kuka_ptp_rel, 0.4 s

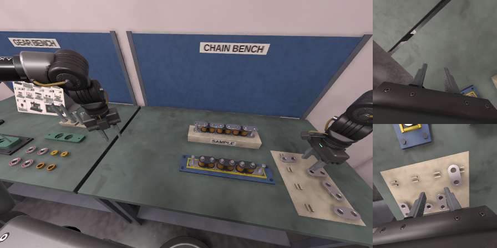R joints 117 49 -129 96 -70 15 39, 523 -433 96, 0 0 -100, 100 7 0, 46. L joints 135 55 -131 121 -76 19 12, 430 404 171, 0 0 -100, 68 -73 0, 39. Torso joints 709. Base. Camera 133 17 563, 74 15 -66, 20 -98 0

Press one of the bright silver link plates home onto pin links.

R: PTP_REL {A1 -4.27, A2 2.49, A3 -0.30, A4 -11.71, A5 0.15, A6 0.98, A7 -12.41}
L: PTP_REL {A1 0.15, A2 -0.05, A3 0.04, A4 -0.01, A5 -0.10, A6 0.17, A7 0.00}
SET_torso({t1 -1.2})
